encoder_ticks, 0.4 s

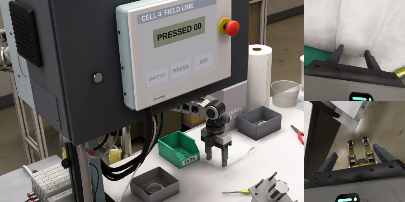R joints 117 13 -81 95 -62 101 -93, 341 11 216, 0 0 -100, 0 -100 0, 110. L joints 88 27 87 40 -85 -89 76, 448 634 16, 3 3 -100, 62 79 4, 65. Torso joints 390. Camera 2001 717 1033, -88 -18 -44, -17 98 -6
3381,2195,1123,3134,1345,3197,995,110,3055,2350,3035,2499,1077,1031,2910,65,390

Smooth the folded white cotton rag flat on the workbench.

3381,2193,1123,3133,1345,3197,994,110,3053,2366,3036,2468,1075,1026,2924,72,390
